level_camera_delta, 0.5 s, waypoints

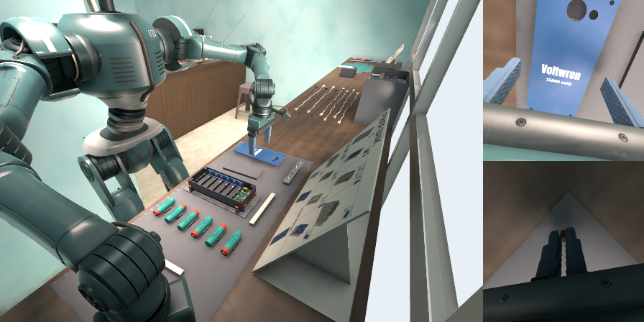R -113 424 135, 0 100 0, -91 0 -42, 7. L 75 419 753, 0 100 0, -55 0 -83, 100. Base. Camera 462, 1 54 84, 100 -2 0

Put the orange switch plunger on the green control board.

R525460573500485500497 L500500500 B500500500
